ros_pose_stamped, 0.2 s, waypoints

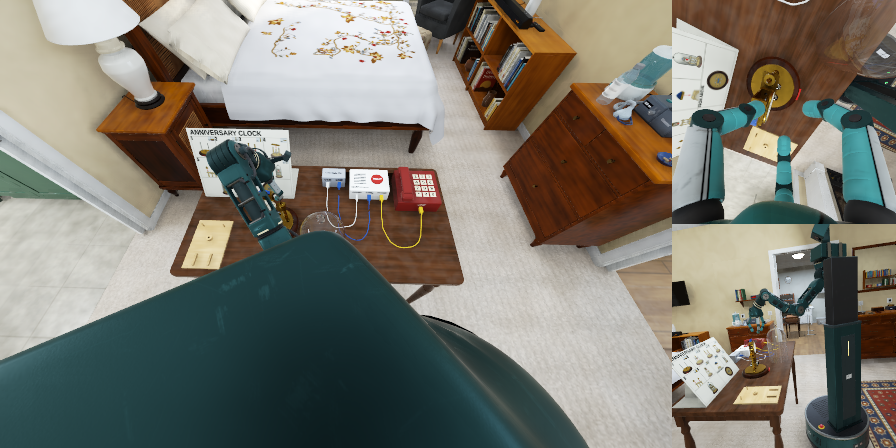R 62 557 290, 7 6 -100, -53 -84 -9, 52, tips 0 -35 152, 30 17 152, -29 17 153. Base. Head 64 60. Camera 59 60 860, 22 45 -87, 90 -44 0
pose: {position: {x: 0.0625, y: 0.5566, z: 0.2898}, orientation: {x: -0.960, y: 0.277, z: -0.026, w: 0.037}}
gripper: {position: 0.0518}
thumb: {thumb_x: 0.0000, thumb_y: -0.0345, thumb_z: 0.1521}
index: {index_x: 0.0295, index_y: 0.0171, index_z: 0.1521}
middle: {middle_x: -0.0294, middle_y: 0.0170, middle_z: 0.1526}
base: {forward: 0.0000, left: 0.0000, turn_left: 0.000}
head: {pan: 1.118, tilt: 1.048}

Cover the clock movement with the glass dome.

pose: {position: {x: 0.0878, y: 0.5076, z: 0.3100}, orientation: {x: -0.906, y: 0.409, z: -0.055, w: 0.095}}
gripper: {position: 0.0519}
thumb: {thumb_x: 0.0000, thumb_y: -0.0346, thumb_z: 0.1521}
index: {index_x: 0.0295, index_y: 0.0168, index_z: 0.1518}
middle: {middle_x: -0.0295, middle_y: 0.0169, middle_z: 0.1525}
base: {forward: 0.0000, left: 0.0000, turn_left: 0.001}
